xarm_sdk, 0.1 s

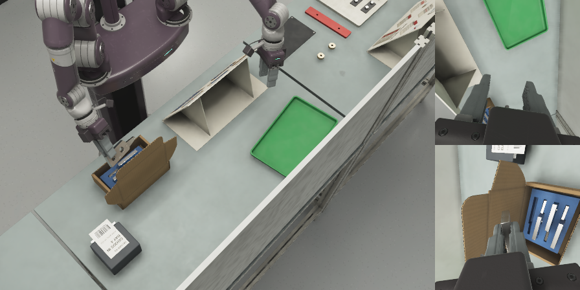R 319 -336 252, 59 -2 -80, -77 -30 -56, 12. L 508 185 346, 19 -18 -97, 88 -41 25, 50. Base. Camera 1023 -636 1578, -32 37 -87, 71 70 4
right.set_servo_cartesian([318.8, -335.6, 252.3, -145.1, -11.1, -76.1])
right.set_gripper_position(105)
left.set_servo_cartesian([508.1, 185.4, 345.7, 165.6, 4.8, 64.0])
left.set_gripper_position(454)
base.move(0.0, 0.0, 0.0)

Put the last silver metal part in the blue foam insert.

right.set_servo_cartesian([314.6, -334.9, 227.2, -150.7, -10.3, -82.8])
right.set_gripper_position(0)
left.set_servo_cartesian([508.2, 192.0, 346.5, 164.9, 0.5, 50.8])
base.move(0.1, -0.1, 0.0)
